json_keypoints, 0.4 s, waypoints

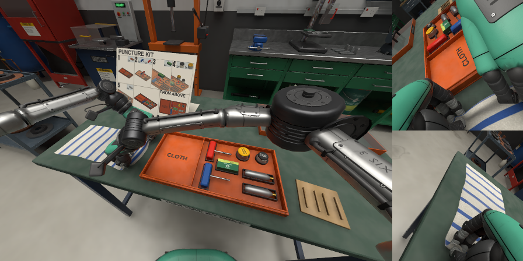R 403 241 865, 0 1 -100, 37 93 1, 0, tips 17 49 120, 21 61 126, 4 57 124, -12 55 122, -27 57 109. L 531 203 865, 0 -1 -100, 20 98 -2, 0, tips 17 -48 120, 21 -60 125, 4 -56 124, -13 -56 122, -28 -57 109. Base. Head 0 34. Camera 159 0 1265, 72 0 -69, 0 -100 0
{"right": {"points": [403.0, 240.4, 985.3, 399.7, 231.9, 865.3, 407.2, 250.5, 865.4], "thumb": [17.3, 48.6, 119.9], "index": [20.8, 61.3, 125.6], "middle": [4.2, 56.9, 123.9], "ring": [-12.1, 55.3, 122.1], "little": [-27.4, 57.4, 109.3]}, "left": {"points": [531.5, 204.9, 984.8, 532.9, 213.0, 864.6, 528.9, 193.4, 864.9], "thumb": [16.9, -47.7, 120.4], "index": [21.3, -60.5, 125.3], "middle": [3.8, -55.7, 123.7], "ring": [-12.6, -55.6, 121.8], "little": [-27.8, -57.2, 108.7]}, "base": [0.0, 0.0, 0.000], "head": [0.001, 0.600]}

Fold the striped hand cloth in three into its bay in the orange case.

{"right": {"points": [401.9, 240.8, 1002.4, 398.4, 232.0, 882.4, 405.9, 250.5, 882.4], "thumb": [18.4, 63.9, 112.7], "index": [20.2, 45.3, 119.9], "middle": [4.9, 50.6, 122.0], "ring": [-12.1, 55.1, 122.1], "little": [-27.0, 56.2, 109.3]}, "left": {"points": [531.1, 205.3, 1001.2, 532.5, 213.4, 881.1, 528.5, 193.8, 881.4], "thumb": [18.8, -64.0, 112.1], "index": [20.1, -43.7, 119.1], "middle": [4.8, -51.7, 121.7], "ring": [-12.6, -53.8, 121.8], "little": [-27.8, -56.2, 108.7]}, "base": [-0.2, 0.1, 0.001], "head": [0.009, 0.581]}
